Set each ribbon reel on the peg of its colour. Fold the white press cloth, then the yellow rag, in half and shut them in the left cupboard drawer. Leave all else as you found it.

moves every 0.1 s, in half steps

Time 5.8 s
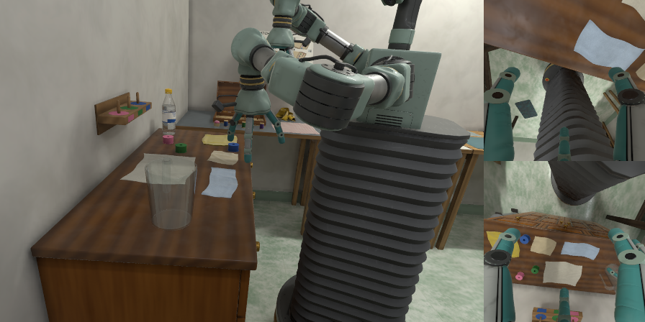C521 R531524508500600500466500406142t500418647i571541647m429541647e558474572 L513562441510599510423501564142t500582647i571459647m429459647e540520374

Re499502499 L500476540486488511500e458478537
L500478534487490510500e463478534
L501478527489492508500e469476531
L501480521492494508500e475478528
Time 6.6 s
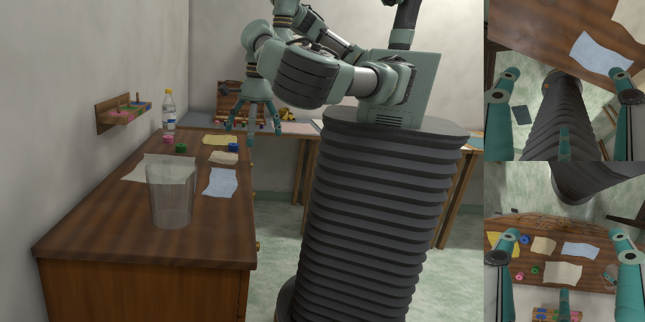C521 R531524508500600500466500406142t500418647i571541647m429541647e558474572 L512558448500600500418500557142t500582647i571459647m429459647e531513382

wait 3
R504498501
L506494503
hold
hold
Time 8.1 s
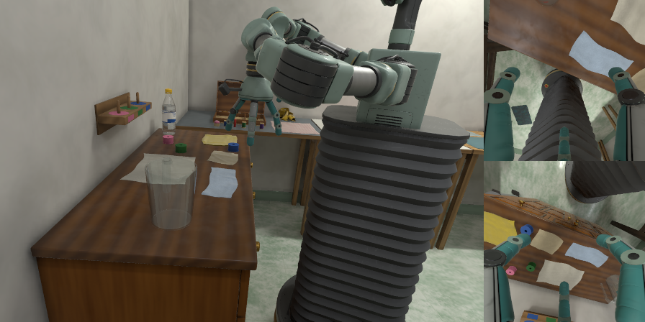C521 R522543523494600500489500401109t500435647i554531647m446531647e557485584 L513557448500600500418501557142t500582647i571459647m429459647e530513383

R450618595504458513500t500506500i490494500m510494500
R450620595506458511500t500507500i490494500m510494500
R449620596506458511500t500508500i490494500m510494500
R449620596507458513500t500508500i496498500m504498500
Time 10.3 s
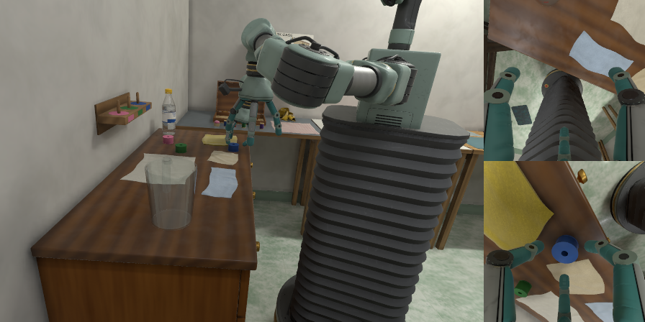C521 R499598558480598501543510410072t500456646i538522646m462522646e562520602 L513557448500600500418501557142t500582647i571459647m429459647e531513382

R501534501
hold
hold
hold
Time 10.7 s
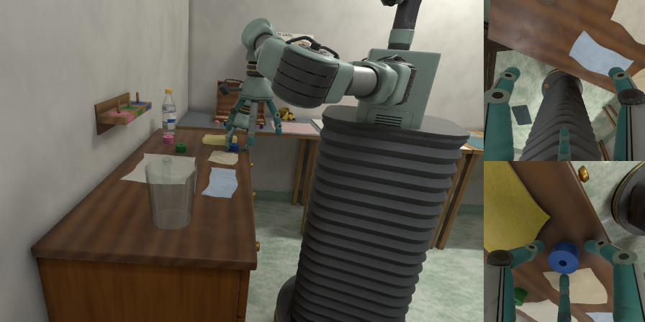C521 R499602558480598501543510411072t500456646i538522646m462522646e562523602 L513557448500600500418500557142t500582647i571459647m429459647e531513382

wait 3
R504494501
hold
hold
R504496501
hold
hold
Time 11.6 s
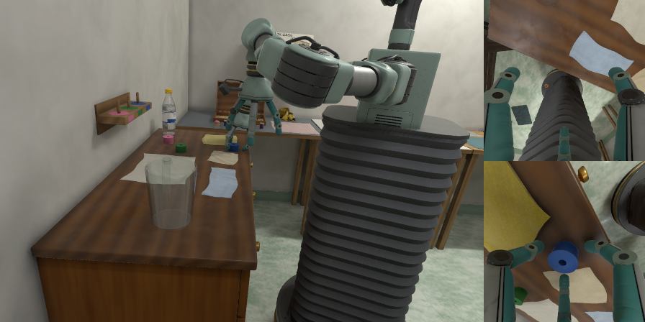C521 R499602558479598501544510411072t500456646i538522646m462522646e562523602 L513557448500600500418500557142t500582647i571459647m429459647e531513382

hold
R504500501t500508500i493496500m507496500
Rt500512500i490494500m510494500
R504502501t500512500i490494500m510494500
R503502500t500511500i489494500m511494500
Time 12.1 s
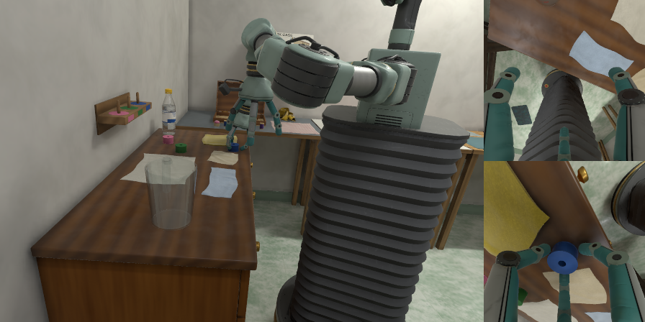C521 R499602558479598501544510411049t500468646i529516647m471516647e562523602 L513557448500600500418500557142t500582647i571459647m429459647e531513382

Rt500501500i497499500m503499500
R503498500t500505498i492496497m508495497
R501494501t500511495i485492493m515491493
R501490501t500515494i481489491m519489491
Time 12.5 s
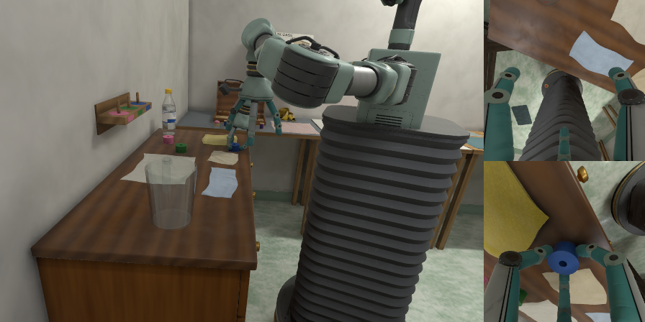C521 R499602558480598501544510411042t500471645i525514646m475514646e562524602 L513557448500600500418500557142t500582647i571459647m429459647e531513382

R504474501
R508458500
R511434500
R514420500
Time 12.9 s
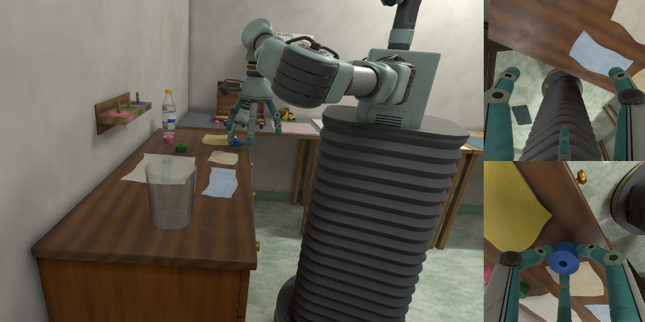C521 R500596558479598501543510411041t500471645i525514646m475515646e563520603 L513557448500600500418501557142t500582647i571459647m429459647e531513382

R513420501
R511434500
R508458500
R506478500
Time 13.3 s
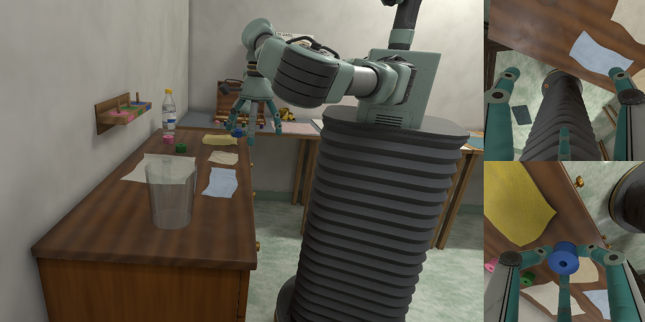C521 R501586558479598501543510411041t500471645i525514646m475515646e564513605 L513557448500600500418500557142t500582647i571459647m429459647e531513382

hold
hold
hold
R513486513500504500500
R525472525500508500500
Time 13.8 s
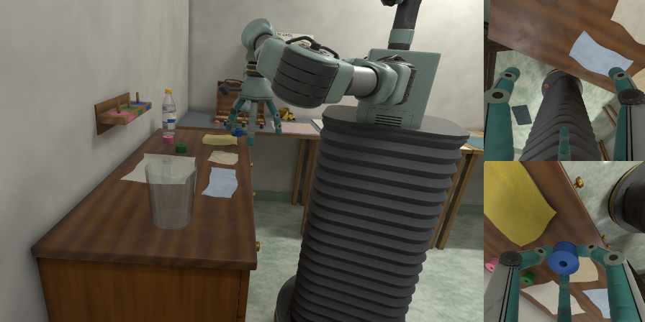C521 R501586558480598501543510410041t500471645i525514646m475515646e564513605 L513557448500600500418501557142t500582647i571459647m429459647e531513382

R542452548500512500500m517489492
R556438562500516500500
R565428574500520500500
R568428574499520499500
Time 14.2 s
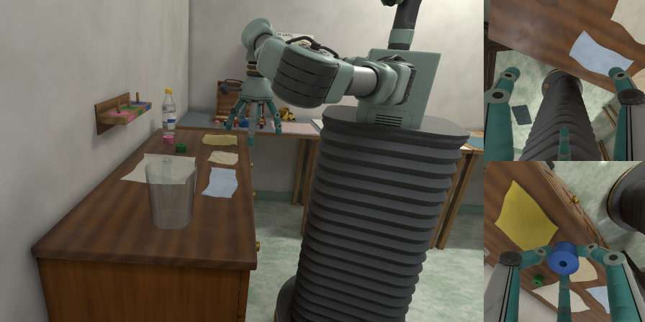C521 R510576569479598503535510407041t500471645i525514646m475514645e572507613 L513557448500600500418500557142t500582647i571459647m429459647e531513382

R558438561499518499500e561456544
R545452548500512497500e542468528
R528472528501508499500e524480516
R514484514e508494506
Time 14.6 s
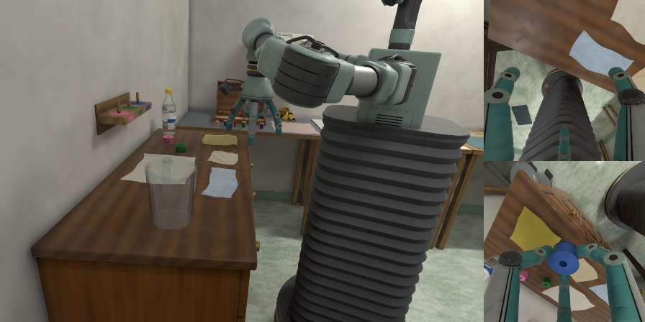C521 R517569576480598505528510405041t500471645i525514646m475514645e581501619 L513557448500600500418500557142t500582647i571459647m429459647e531513382

Re499500499
hold
hold
hold
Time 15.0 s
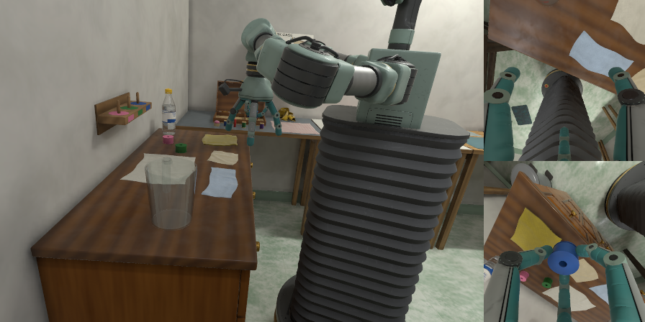C521 R517568576481598505528510404041t500471645i525514646m475514645e581501619 L513557448500600500418501557142t500582647i571459647m429459647e531513382

B501500502
B503499510
B506499521
Ri483490492m516488492 B510498533
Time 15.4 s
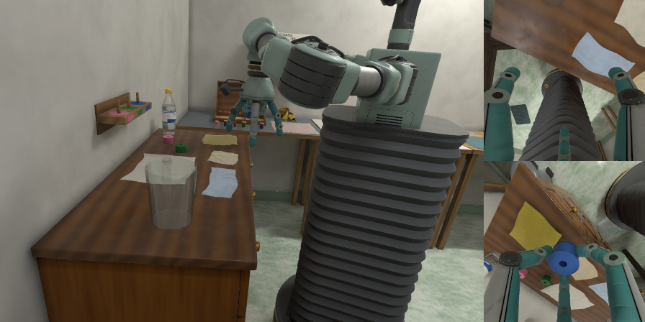C521 R513568573480598504531510405041t500471645i525514646m475514645e577501619 L513557445500600500416500554142t500582647i571459647m429459647e533513381

B514498544
B517497555
B520497564
B522496571
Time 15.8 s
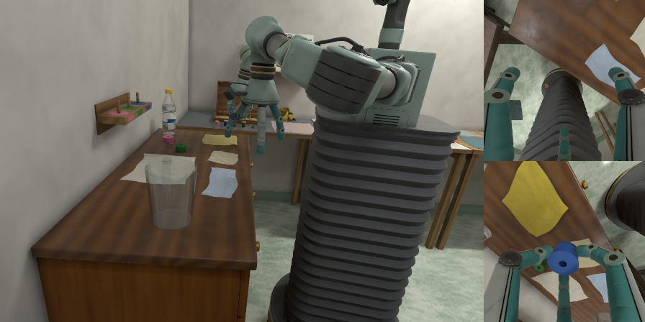C521 R495568558480598501545510411041t500471645i525514645m475514645e554501613 L515557432500600500409501540142t500582647i571459647m429459647e543513372

B524497578
B525497583
B527497586
B527496587
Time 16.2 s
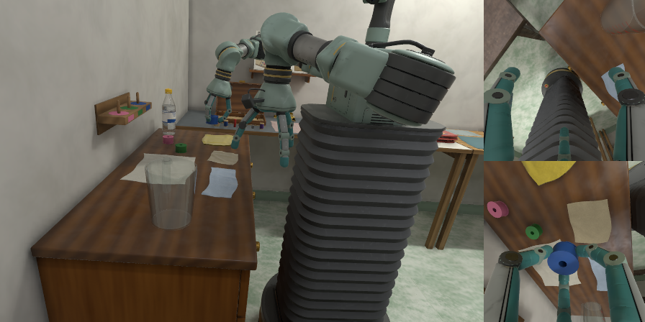C521 R474568531480598497564510424041t500471645i525514645m475514645e520501599 L523557412500600500402500519142t500582647i571459647m429459647e563513361

B527496586
B526496584
B525497581
B523497576
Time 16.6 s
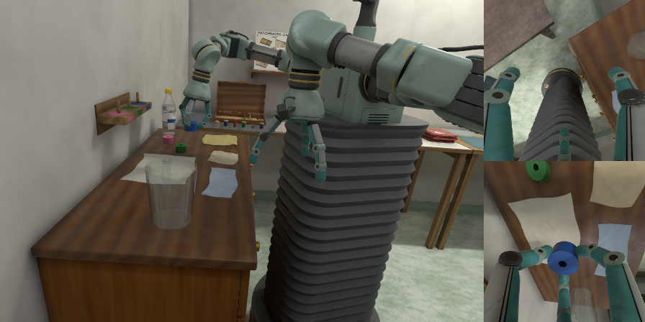C521 R461568503482598493578510439041t500471645i525514645m475514645e488501576 L533557398501600500400501498142t500582647i571459647m429459647e586513354

B521497569
B519497561
B516497551
Ri484489493 B512498540
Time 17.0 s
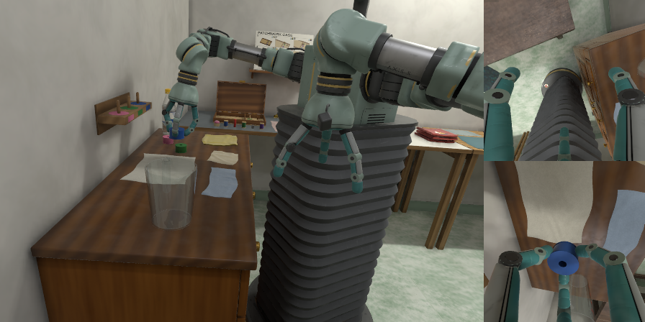C521 R454568476483598490588510454041t500471645i525514645m475514645e469501554 L545557385500600500402500480142t500582647i571459647m429459647e604513353

B509498529
B505499518
hold
hold
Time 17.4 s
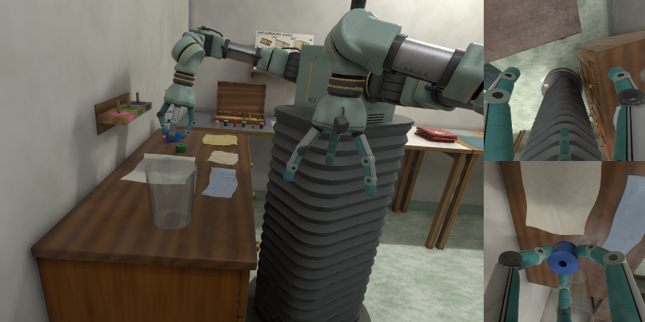C521 R454568470484598489590510458041t500471645i525513645m475514645e464501547 L548557383500600500403500475142t500582647i571459647m429459647e610513354

hold
hold
hold
hold
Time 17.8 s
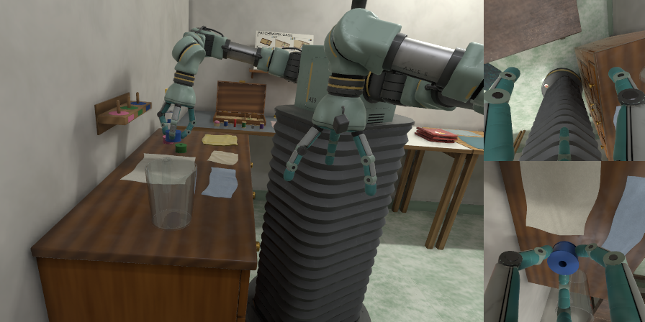C521 R454568470484598489590510458041t500471645i525513645m475514645e464501547 L548557383500600500403500475142t500582647i571459647m429459647e610513353

hold
hold
R490486518500504500500
R473474535500510500500
R450454561500518500500
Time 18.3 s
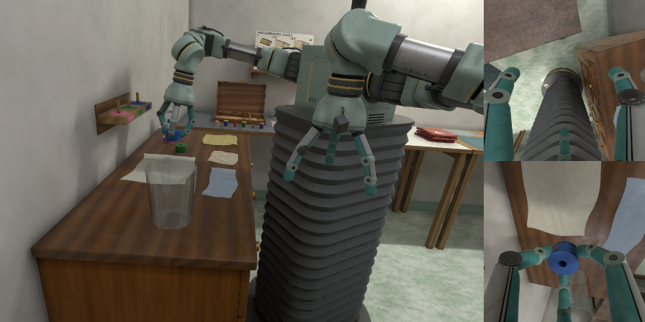C521 R452567471483598489590510457041t500471645i525513645m475514645e464500548 L548557383500600500403500475142t500582647i571459647m429459647e610513353

R433438581500524500500
R418426596500530500500
R411420606500532500500
R408418609500534500500
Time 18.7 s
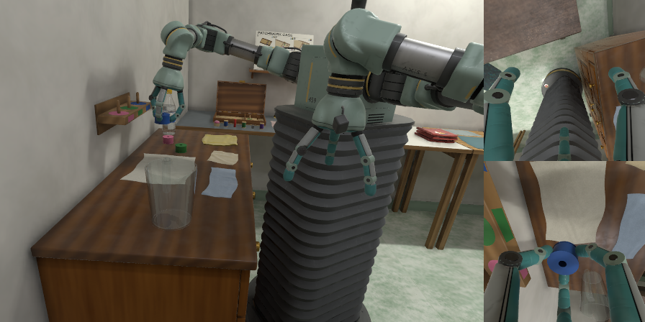C521 R440557485482598491582510444041t500471645i525513645m475514645e467496559 L548557383500600500403500475142t500582647i571459647m429459647e610513353

R408418609500532500500
R408418609500534500500
R409418607499532501500
R412420605500532503500
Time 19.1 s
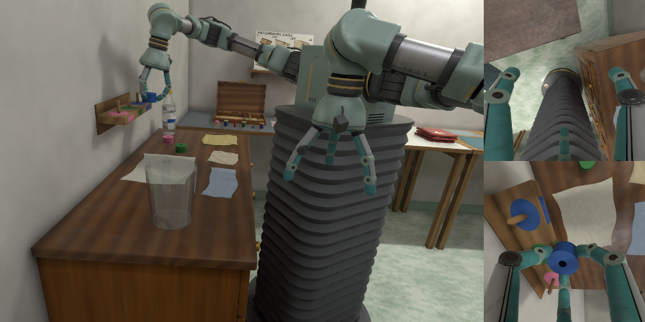C521 R425544502481598494571510430041t500471645i525513645m475514645e470491568 L548557383500600500403500475142t500582647i571459647m429459647e610513353

R418424599500530503500
R433436581501526501500
R449452562501520501500
R472470537
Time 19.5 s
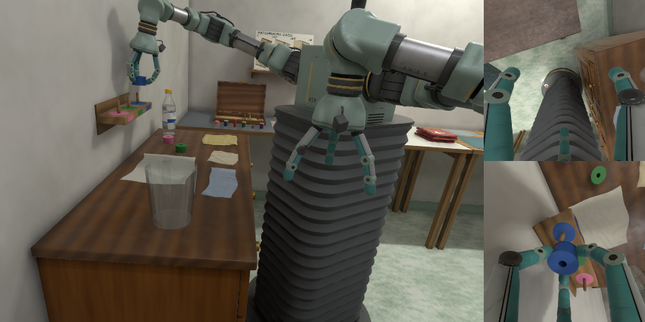C521 R413534516480598497559510420041t500471645i525513645m475514645e472487570 L548557383500600500403500475142t500582647i571459647m429459647e610513353

hold
hold
hold
hold
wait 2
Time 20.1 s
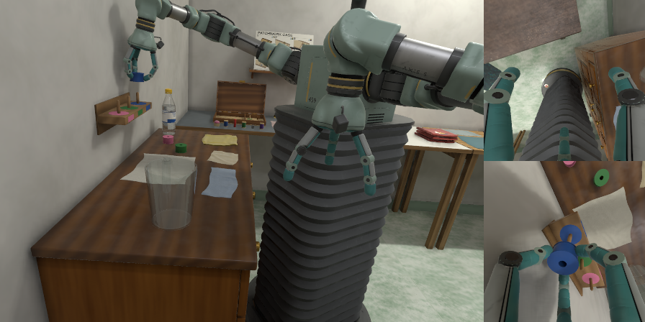C521 R411532518479598498558511419041t500471645i525513645m475514645e473486570 L548557383501600500403501475142t500582647i571459647m429459647e610513353

R503498500
Rm515488493
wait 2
R503516500500500497500
R501536499500500494500
R501548499
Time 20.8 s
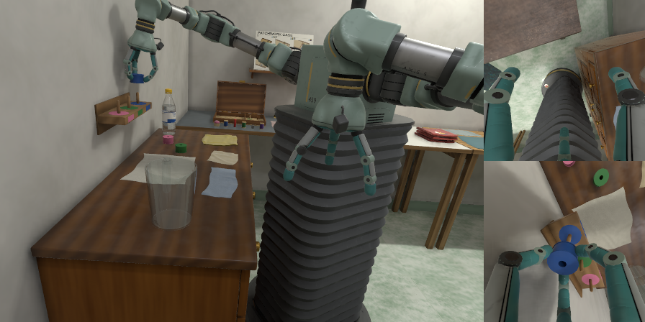C521 R411534518481598498558510419041t500471645i525513645m474513645e472487569 L548557383500600500403500475142t500582647i571459647m429459647e610513353

R500546500
R501538501
R504534501
R504536501
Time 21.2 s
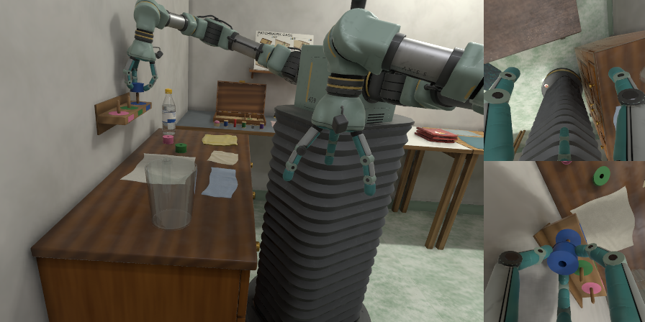C521 R411542518482598498558509419041t500471645i525513645m474513645e471491570 L548557383501600500403501475142t500582647i571459647m429459647e610513353

R504542501
R501546501
R501548501
R501534501
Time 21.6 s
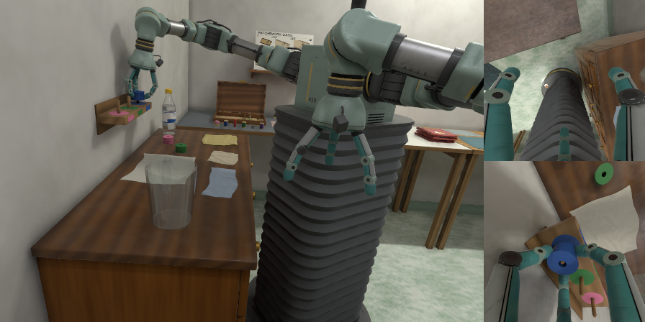C521 R411549518482598498558509419041t500471645i525513645m474513645e470495571 L548557383500600500403500475142t500582647i571459647m429459647e610513353

hold
hold
R504498501
hold
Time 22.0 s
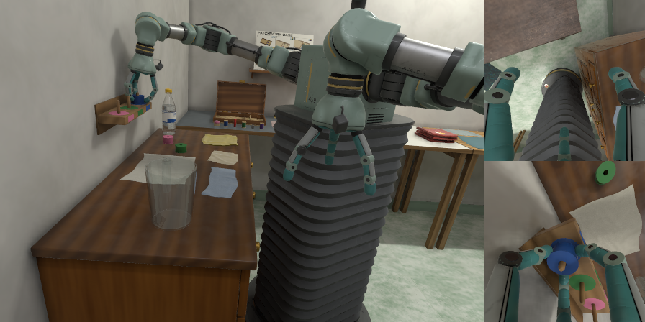C521 R411551518482598498558509419041t500471645i524513645m474513645e470497571 L548557383501600500403501475142t500582647i571459647m429459647e610513353

hold
Rt500508498i492494497m508494497
R501500501t500501500i499500500m501500500
Rt500499500i501501500m499501500
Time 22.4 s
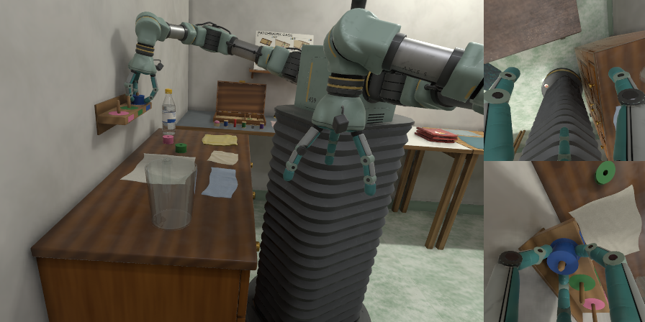C521 R411551518482598498558509419043t500470646i525513646m474514646e470497571 L548557383500600500403500475142t500582647i571459647m429459647e610513353

R501494501t500497500i502501500m498501500
R504476501t500496500i503501500m497501500e500482489
R507456501t500492500i508505500m493504500
R524438501500502500500t500490500i511507500m491506500
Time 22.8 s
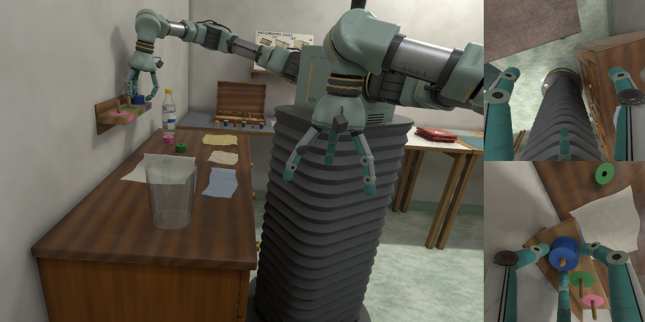C521 R411549518482598498558509419052t500464646i529516646m470516646e471495571 L548557383501600500403501475142t500582647i571459647m429459647e610513353

R545438506i509506501
R581470513500504500500m495504501
R606510524500504500500t500498501
R617554536500506500500
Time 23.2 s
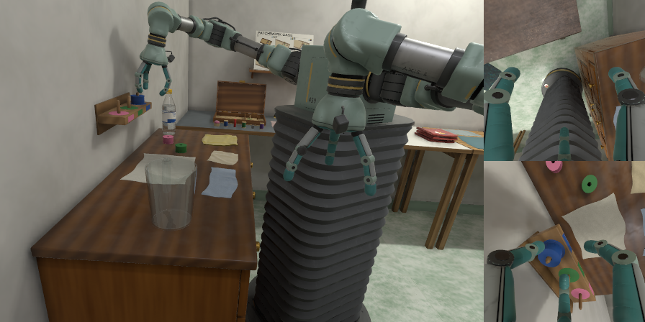C521 R421543519482598499556509418071t500457646i538521647m462522647e474492577 L548557383500600500403500475142t500582647i571459647m429459647e610513353

R613582545500506500500
R599604554500508500500
R585616560500508500500
R568624562500508500500
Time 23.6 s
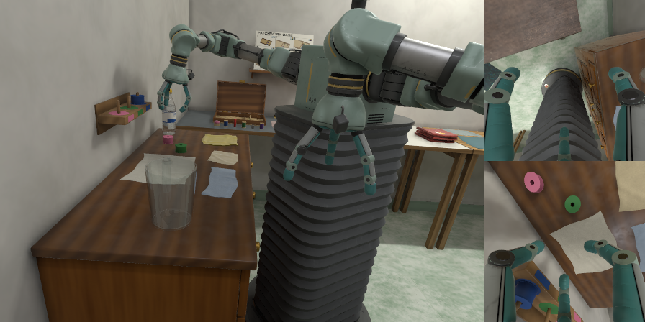C521 R437558527481598500553510416071t500456647i538521647m462522647e480501591 L548557383500600500403500475142t500582647i571459647m429459647e610513353

R556628562500508500500
R545626562499508501500
R537618559499508501500e534548545
R530596550499508501500
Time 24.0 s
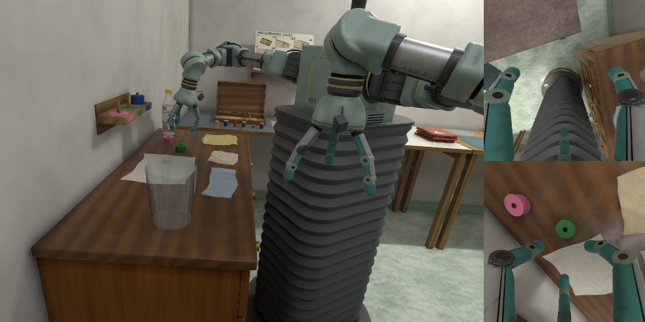C521 R446581538480598500549510413072t500456647i538521647m462522647e486511601 L548557383501600500403501475142t500582647i571459647m429459647e610513353

R523572537
R516542521501504501500
hold
hold
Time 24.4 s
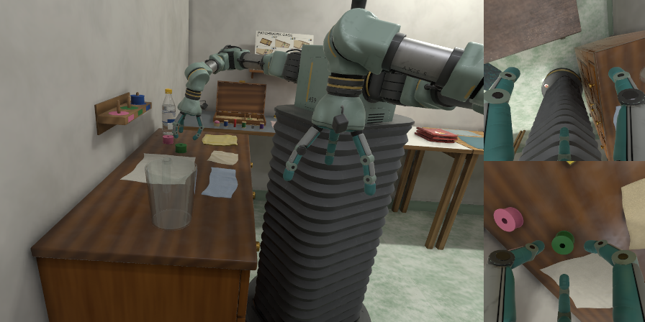C521 R448589542480598501547511412072t500456647i538521647m462522647e488515604 L548557383501600500403501475142t500582647i571459647m429459647e610513353

hold
R501498501
hold
R497506503
R489520503499502501500
R484538504499504501500
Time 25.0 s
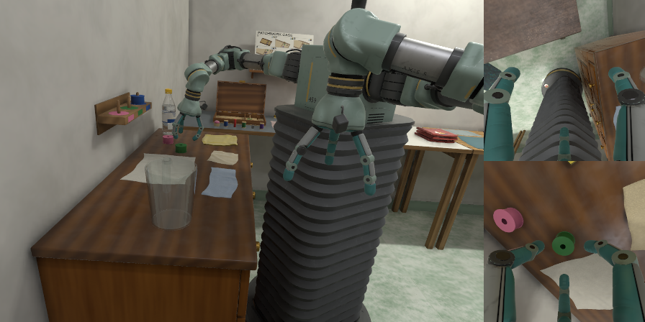C521 R447590542480598501546511412072t500456647i538521647m462522647e488515604 L548557383500600500403500475142t500582647i571459647m429459647e610513353

R483552503
R489558503
R496556501
R500542500
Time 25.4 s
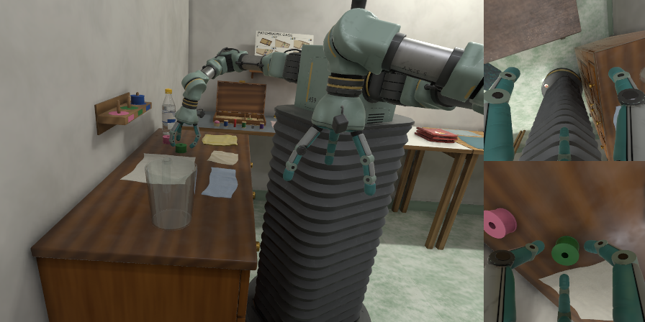C521 R445598542479598501545510411072t500456647i538521647m462522647e486517602 L548557383501600500403501475142t500582647i571459647m429459647e610513353

R503524500
hold
hold
hold
R501500501t500505500i496498500m504498500
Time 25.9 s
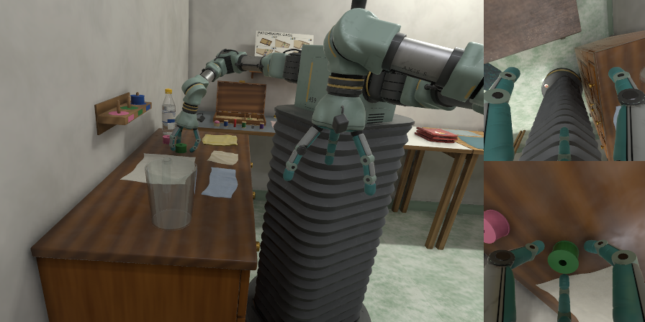C521 R445602542479598501545510411072t500456647i538521647m462522647e486518601 L548557383500600500403500475142t500582647i571459647m429459647e610513353

Rt500512500i489494500m511494500
R501502501t500512500
Rt500513500i489494500m511494500
Rt500503499i497498499m503498499
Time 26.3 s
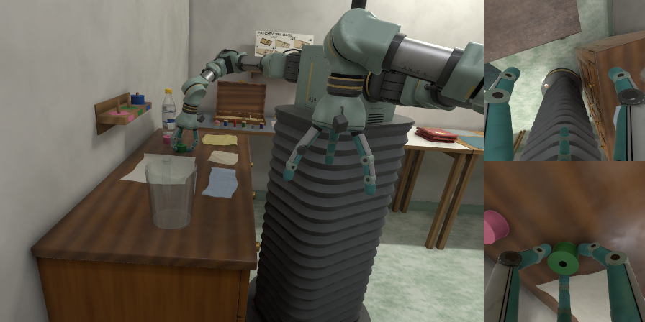C521 R445603542479598501545510411047t500470647i527516647m472516647e486519601 L548557383501600500403501475142t500582647i571459647m429459647e610513353

Rt500507497i490495496m510494496
R501494499t500513495i483490493m517490493
R503490500t500517494i480488491m521488491
R503474500
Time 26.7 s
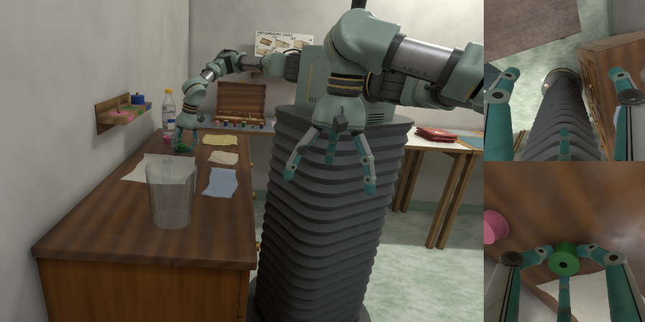C521 R445602542479598501545510411042t500471646i525515646m474515646e486518601 L548557383501600500403501475142t500582647i571459647m429459647e610513353

R506458500
R508436500
R511420500
R513422501e513474510
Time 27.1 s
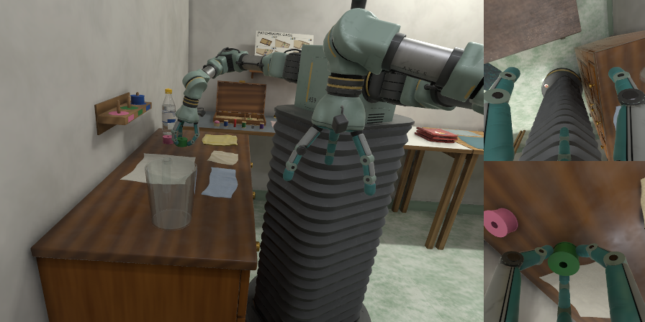C521 R446595542479598501545510411042t500472646i525515646m474515646e487517603 L548557383501600500403501475142t500582647i571459647m429459647e610513353

R511432500
R508458500
hold
hold
